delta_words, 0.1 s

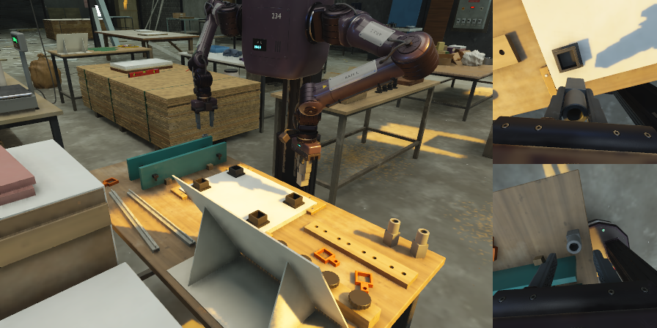R -185 497 1511, 0 100 0, 82 0 57, 56. L 197 510 1037, 0 100 0, -37 0 93, 29. Base. Camera 625, 0 42 91, 100 -1 0

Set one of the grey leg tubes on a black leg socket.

R right 0 L left 42 up 2 away 35 ccw 4 close 29 B500500500
